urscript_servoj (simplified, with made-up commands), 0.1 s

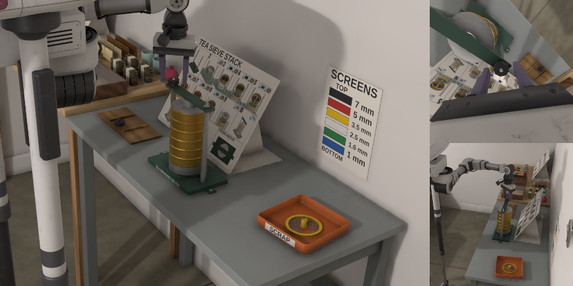R joints -82 94 80 112 83 98 101, 649 200 259, 0 0 -100, -75 66 0, 50. Torso joints 683. Base. Camera -330 -1236 959, 55 70 -46, 80 -60 5
servoj([-1.4317, 1.6340, 1.4047, 1.9519, 1.4482, 1.7022, 1.7641])
rq_move(140)
set_torso([0.683])
set_base([0.000, 0.000, 0.0000])

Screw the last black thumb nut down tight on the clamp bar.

servoj([-1.4374, 1.6743, 1.3786, 1.9302, 1.4032, 1.7142, 1.7653])
set_base([0.000, 0.000, -0.0001])
